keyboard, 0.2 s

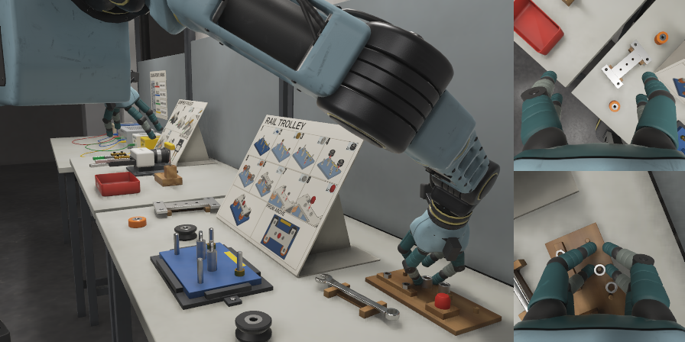R 286 319 743, -3 86 50, 100 0 6, 7, tips 19 -11 131, 19 12 131, -19 16 132, -19 -15 131. L -323 123 1201, 17 88 44, 93 0 -38, 112, tips 19 66 131, 19 -66 131, -19 -66 131, -19 66 131. Base. Camera 353, 0 19 98, 100 0 0

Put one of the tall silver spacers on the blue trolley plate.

R> x7 thumb 0 4 0 index 0 -3 0 middle 0 5 0 ring 0 -5 0
